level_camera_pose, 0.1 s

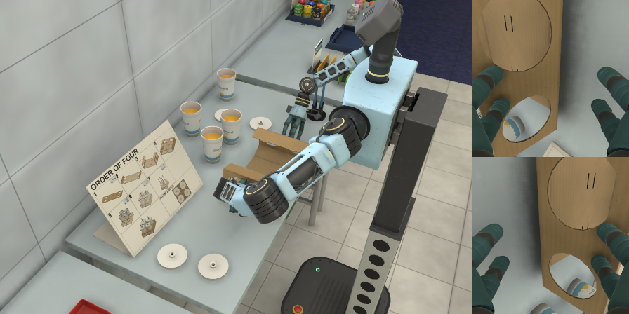R 234 1227 1524, -31 76 -57, -36 -65 -67, 87, tips 19 -52 131, 19 51 131, -19 51 131, -19 -52 131. L 43 1228 1171, 31 76 57, -36 65 -67, 87, tips 19 52 131, 19 -52 131, -19 -51 131, -19 52 131. Base. Camera 1325, 0 66 75, 100 0 0
R558807631469576443464435433087t500500500i500500500m500500500r500500500 L511807543531576557464565433087t500500500i500500500m500500500r500500500 B500500500

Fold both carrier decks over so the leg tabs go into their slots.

R553810619465566434469425442088t500501500m500501500r500501500 L517810554536566566468575442087m500499500r500499500
